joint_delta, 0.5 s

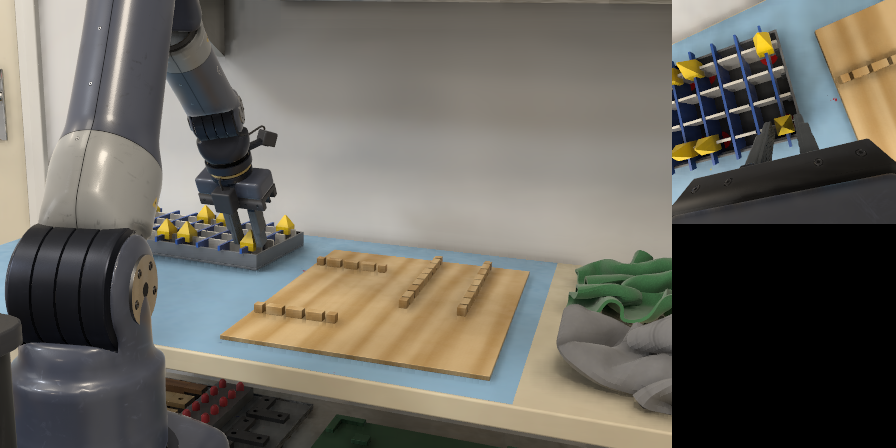R joints -11 34 89 -12 34 24, 591 82 851, 42 -3 -91, -7 -100 0, 31. Torso joints 382. Base. Camera -534 -448 1171, 92 31 -23, 33 -94 2

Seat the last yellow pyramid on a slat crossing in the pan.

R496456512506532495500 B500500500
